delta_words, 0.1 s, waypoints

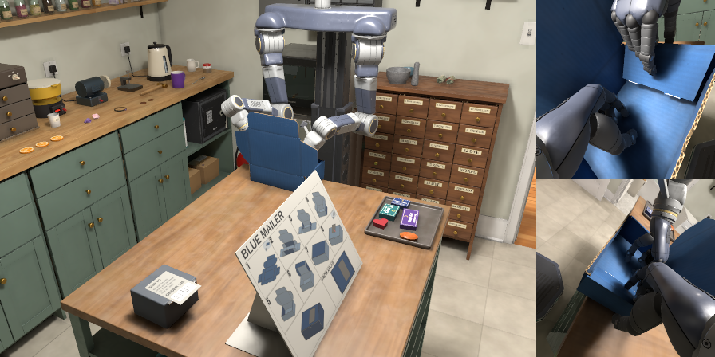R -39 747 1658, 0 100 0, 85 -1 -52, 30, tips 15 18 124, 15 82 125, 7 44 74, -10 40 66, -21 39 59. L 68 789 1584, -8 98 19, 92 -1 40, 13, tips 16 -28 123, 16 -68 124, 6 -43 72, -10 -41 65, -22 -39 59. Base. Camera 1685, -1 45 89, 100 2 0

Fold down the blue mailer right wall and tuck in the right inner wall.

R down 1 near 1 tipaway 0 close 5t500505500i500500500m500500500r500500499l500500500 L right 4 down 13 away 2 tipaway 1 cw 1 tipright 2 open 7t499505501i499497501m500500500r500500500l500500500
